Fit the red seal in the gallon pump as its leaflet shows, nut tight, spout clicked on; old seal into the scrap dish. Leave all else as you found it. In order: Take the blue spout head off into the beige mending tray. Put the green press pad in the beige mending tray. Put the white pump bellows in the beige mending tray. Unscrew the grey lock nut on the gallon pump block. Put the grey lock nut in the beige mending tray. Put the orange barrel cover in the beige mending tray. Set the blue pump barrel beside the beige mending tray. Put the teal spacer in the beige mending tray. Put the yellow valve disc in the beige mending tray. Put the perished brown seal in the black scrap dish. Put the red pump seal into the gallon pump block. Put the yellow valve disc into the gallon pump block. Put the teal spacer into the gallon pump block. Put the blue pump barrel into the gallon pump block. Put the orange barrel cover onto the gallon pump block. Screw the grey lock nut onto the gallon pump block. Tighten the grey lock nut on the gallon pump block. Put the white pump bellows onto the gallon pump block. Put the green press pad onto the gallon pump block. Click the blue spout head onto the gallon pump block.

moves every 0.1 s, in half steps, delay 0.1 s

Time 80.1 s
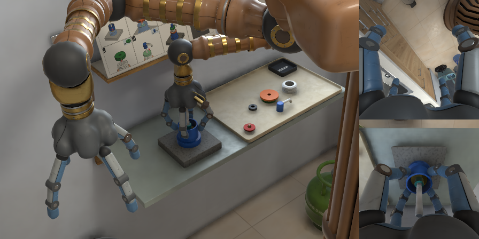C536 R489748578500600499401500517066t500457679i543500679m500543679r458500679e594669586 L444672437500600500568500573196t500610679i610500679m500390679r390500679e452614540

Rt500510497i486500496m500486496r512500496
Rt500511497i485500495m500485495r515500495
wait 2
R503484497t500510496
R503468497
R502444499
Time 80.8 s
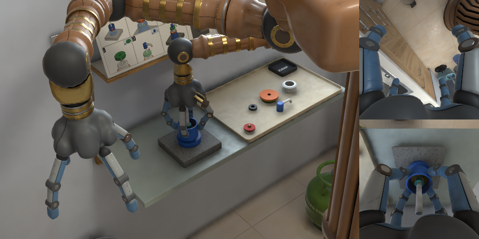C536 R489745578500600500401500517063t500459679i541500678m500541678r459500678e594668587 L444672437500600500568500573196t500610679i610500679m500390679r390500679e452614540

R502424499
R502412499e490460514
R502412499e487456512
R502412499e486458509
R504412499e485460507
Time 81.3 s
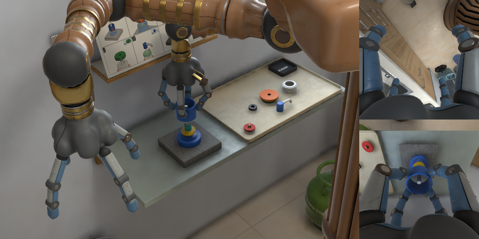C536 R489723578500600500401500517063t500459678i541500678m500541678r459500678e593659592 L444672437500600500568500573196t500610679i610500679m500390679r390500679e452614540

R514420506e496466514
R530432516e509476522
R552462534e534496535
R574494550e556518545
R582524556e567534546
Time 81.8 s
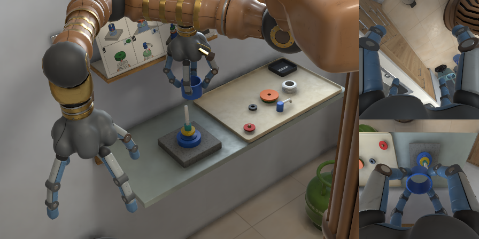C536 R500709585500600500401500517063t500459678i541500678m500541678r459500678e602657602 L444672437500600500568500573196t500610679i610500679m500390679r390500679e452614540

R582540556e569538539
R579548553
R579548551
R576552550
R574552550e567532519
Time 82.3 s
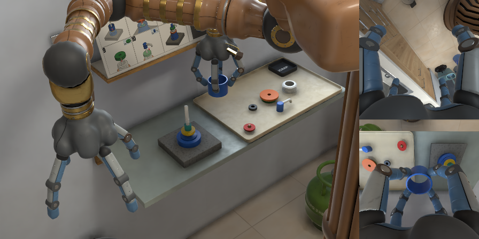C536 R521722601500600500401500517063t500459678i541500678m500541678r459500678e624669612 L444672437500600500568500573196t500610679i610500679m500390679r390500679e452614539

R574552550e566528517
R573552553e567530513
R569552554e562528510
R563552560e555522508
R549552571e541514504
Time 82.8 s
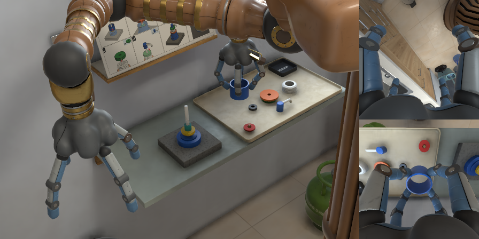C536 R540737617500600499401500517063t500459678i541500678m500541678r459500678e644677616 L444672437500600500568500573196t500610679i610500679m500390679r390500679e452615539

R533552578e524506503
R514548584e499494503
R496544587e475486501
R484538584e462482499
R483534574e455482495
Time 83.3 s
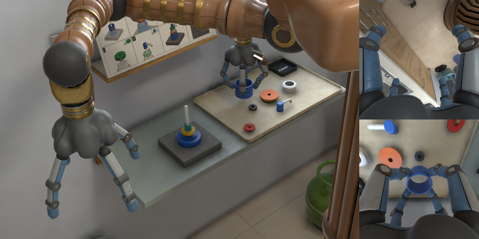C536 R542751640501600498401501517063t500459678i541500678m500541678r459500678e643676617 L444672437500600500568500573196t500610679i610500679m500390679r390500679e452615539

R488532550e464490492
R495530525
R498524507
R500514500t500508497i489500496m499488496r511501496
R501508497t500503499i496500499m500495499r504500499
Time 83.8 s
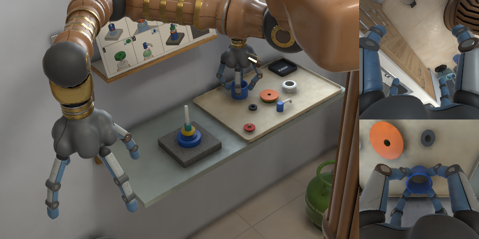C536 R540759648501600499401501517063t500459678i541500678m500541678r459500678e638676615 L444672437500600500568500573196t500610679i610500679m500390679r390500679e452614539

R501504497t500499500i501500500m500501500r499500500
Rt500499500i501500500m500501500r499500500
Rt500498500i502500500m500502500r498500500
R501500497t500498500i502500500m500502500r498500500
Rt500495500i505500500m500505500r495500500
Rt500493500i507500500m500507500r493500500
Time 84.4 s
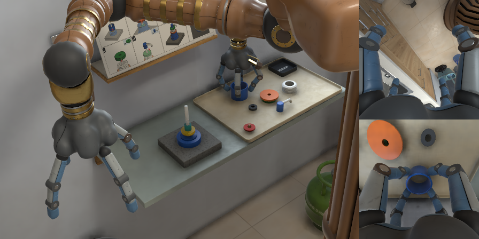C536 R540760648500600499401500517069t500456679i544500679m500544679r456500679e638676615 L444672437500600500568500573196t500610679i610500679m500390679r390500679e452615539

hold
hold
R504484499t500499500
R503466497
R503442495
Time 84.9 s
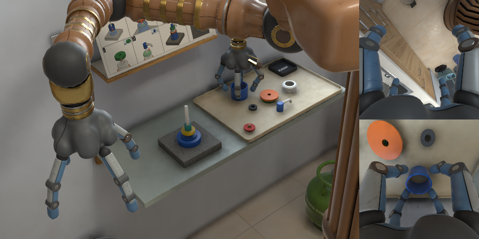C536 R540758648500600500401500517082t500449679i551500679m500551679r449500679e639675615 L444672437500600500568500573196t500610679i610500679m500390679r390500679e452615539

R506426486t500502500i498500500m500498500r502500500
R514430458t500503499i495500499m500495499r504500499e521486514
R519446427t500502500i498500500m500498500r502500500e528500510
R520460410i499500500m500499500e523512501
R512468404t500504499i495500499m500494499r505500499e510516493
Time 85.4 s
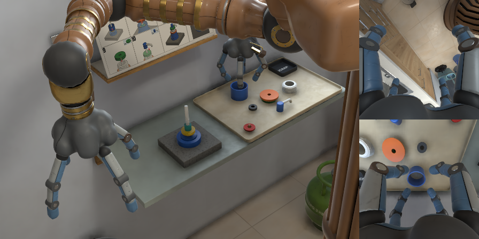C536 R542742639500600500401500517077t500451678i548500678m500548678r452500678e645674618 L444672437500600500568500573196t500610679i610500679m500390679r390500679e451615539

R493470404t500504500i496500500m500496500r504500500e486510490
R473472406t500504500i496500500m500496500e461502489
R450472415t500503501i497500501m500497501r503500501e439492486
R437470425t500504501i496500501m500496501r504500501e426484483
R429472434t500504500i496500500m500496500r504500500e418478479
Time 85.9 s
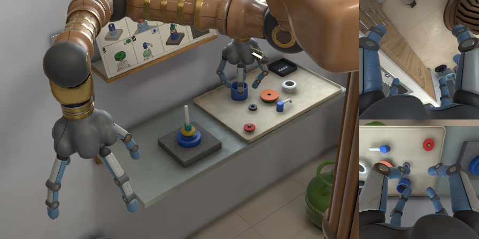C536 R535733612500600500401500517066t500457679i543500679m500543679r456500679e637675615 L444672437500600500568500573196t500610679i610500679m500390679r390500679e452615539

R425472440500500500500t500505500i495500500m500494500r505500500e413474475
R423472442t500502500i499500500m500499500r502500500e414472472
R423474442t500504499i495500498m500495498r505500498e416472467
R423472442t500502500i498500500m500497500r502500500e417470463
R425474442t500505500i496500500m500496500r504500500e418468459
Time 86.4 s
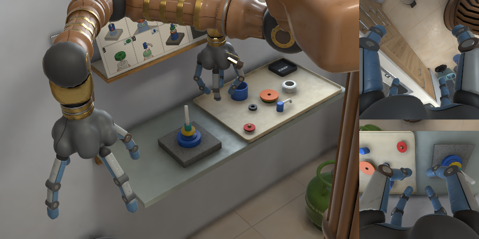C536 R513726595501600500402501517054t500463678i537500678m500536678r462500678e614667607 L444672437500600500569500573196t500610679i610500679m500390679r390500679e452614540

R423474442i497500501m500497501r503500501e419466456
R426474444t500505500i496500500m500495500r504500500e420464452
R432476450t500504500i495500500r505500500
R445484457t500501499i498500499m500498499r502500499
R466500473t500504499i494500498m500494498r506500498
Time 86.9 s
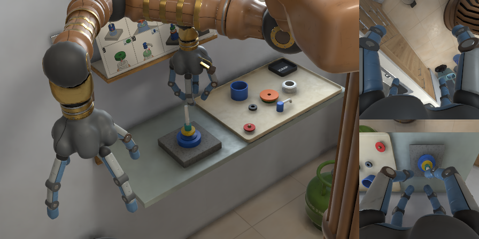C536 R493720580501600500402501517042t500469679i532500679m500531679r468500679e594658594 L444672437500600500568500573196t500610679i610500679m500390679r390500679e452614540

R488512487t500501500i499500500m500499500r502500500
R499510498t500501499i498500499m500498499r502500499
Rt500505498i493500497m500493497r507500497
Rt500499501i501500501m500502501r500500501
Rr498500502
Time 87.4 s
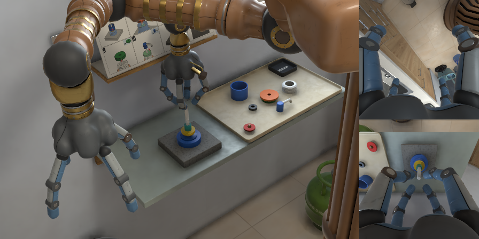C536 R489722578501600500402501517032t500474677i526500676m500525676r474500676e593659592 L444672438500600500569500573196t500610679i610500679m500390679r390500679e452614540

R503500497
R503508497m500502501
R503520497
R503540497
R504558499
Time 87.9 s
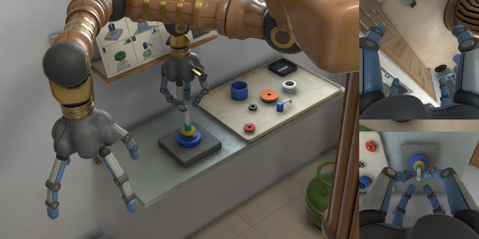C536 R489725578500600500401500517040t500470679i530500679m500530679r471500679e593661591 L444672437500600500568500573196t500610679i610500679m500390679r390500679e452615540

R504570499e499522484
R506574498e498522482
R504558499
R504542499
R504528499
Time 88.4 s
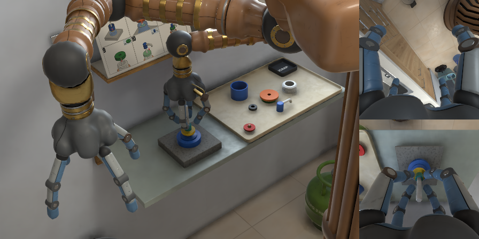C536 R490743578501600500402501517040t500470679i530500679m500530679r471500679e594668587 L444672437500600500568500573196t500610679i610500679m500390679r390500679e452614540

R502516499t500503500i498500500m500497500r502500500
R501506497t500508500i492500500m500491500r508500500
R503502497t500512500i488500500m500488500r511500500
Rt500503499i497500499m500497499r503500499
Rt500504498i493500497m500493497r506500497
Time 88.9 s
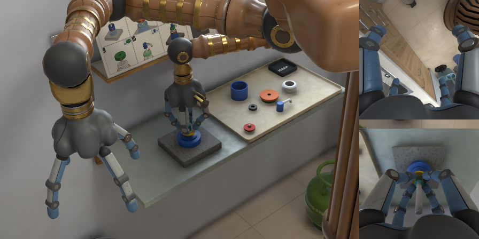C536 R490747578500600500401500517023t500480679i522500679m500522679r478500679e594669586 L444672437500600500568500573196t500610679i610500679m500390679r390500679e452614540

Rt500507496i490500495m500489494r510500495
Rt500509496i489500495m500487494r512500495
R501496497m500489495
R501482497t500507497
R504464499
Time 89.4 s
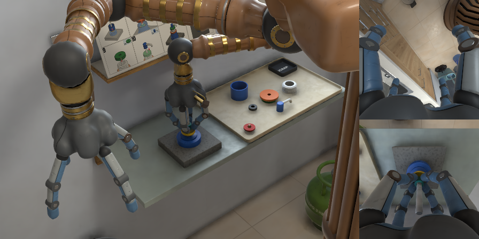C536 R489747578500600500401500517019t500481678i519500677m500520678r481500678e594668587 L444672437500600500568500573196t500610679i610500679m500390679r390500679e452614540

R504442499
R502424499
R502412499e488458514
R502410499e487454512
R502410499e486456509
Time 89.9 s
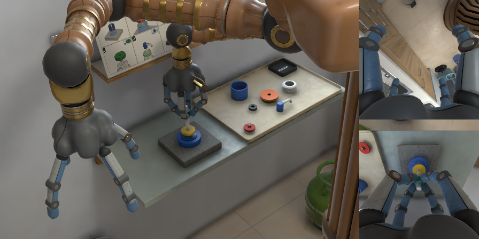C536 R489728578500600500401500517019t500481678i519500677m500520678r481500678e594661592 L444672437500600500568500573196t500610679i610500679m500390679r390500679e452614540

R506416500e488460508
R517440507
R528472516
R544514528
R557546537
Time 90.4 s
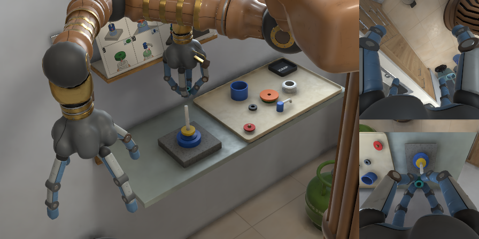C536 R493713581500600500401500517019t500481678i519500677m500520678r481500678e598658598 L444672437500600500568500573196t500610679i610500679m500390679r390500679e452614540

R563564541
R566570542e558544526
R566572542e560542523
R564570545e558542519
R564570543e557542516
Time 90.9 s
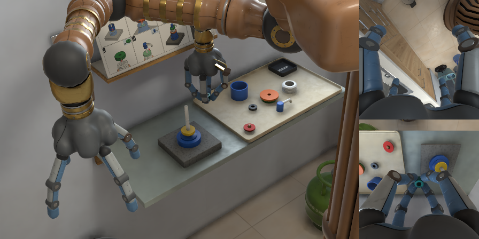C536 R511732593500600500401500517019t500481678i519500677m500520678r481500678e616671606 L444672437500600500568500573196t500610679i610500679m500390679r390500679e452615539

R564570543e558540511
R564570543e557538507
R564570543e556534506
R561568542e554532504
R556564539e546530500
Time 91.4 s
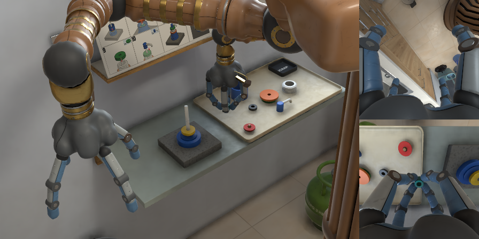C536 R526750605500600500401500517019t500481678i519500677m500520678r481500678e631680609 L444672437500600500568500573196t500610679i610500679m500390679r390500679e452614539

R541554525e530522497
R523542512
R509528503
R504516499t500505497i493501497m499492496r508500496
R501508497t500502499i498500499m500497499r503500499
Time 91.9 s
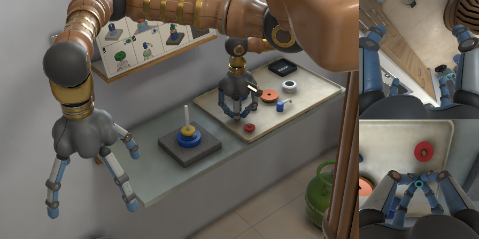C536 R535765611500600500401500517019t500481678i519500677m500520678r481500678e639687608 L444672437500600500568500573196t500610679i610500679m500390679r390500679e452615539

Rt500499500i501500500m500501500r499500500
R504500499t500499500i501500500m500501500r499500500
Rt500498500i502500500m500502500r498500500
Rt500498500i502500500m500502500r498500500
Rt500494500i506500500m500506500r494500500
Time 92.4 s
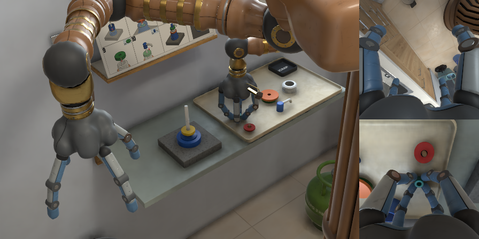C536 R535766611500600500402500517024t500478678i522500678m500522679r478500678e639687607 L444672437500600500568500573196t500610679i610500679m500390679r390500679e452615539

Rt500493500i507500500m500507500r493500500
hold
Rt500497500i503500501
R502496499i502500501r498500501
R502484499
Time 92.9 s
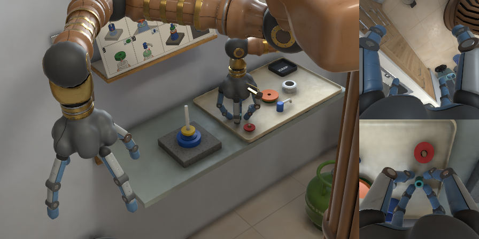C536 R535766611500600500401500517038t500471678i529500678m500529679r471500678e639687608 L444672437500600500568500573196t500610679i610500679m500390679r390500679e452615539

R499470496t500499500i502500500m500502500r498500500
R491448490r499500500
R478430482t500497500i503500500m500503500r497500500
R466424473e457464509
R458422467t500497500i503500500m500503500r497500500e447458506
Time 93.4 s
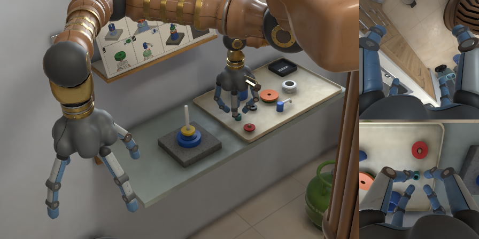C536 R531753608500600500401500517043t500469678i532500679m500531679r469500679e635682610 L444672437500600500568500573196t500610679i610500679m500390679r390500679e452615539

R453420464e443458499
R453420462t500497500i503500500m500503500r497500500e440458496
R453424462e439458492
R450430461t500497500i503500500m500503500r497500500e438458488
R445438458i503500500m500503500r497500500
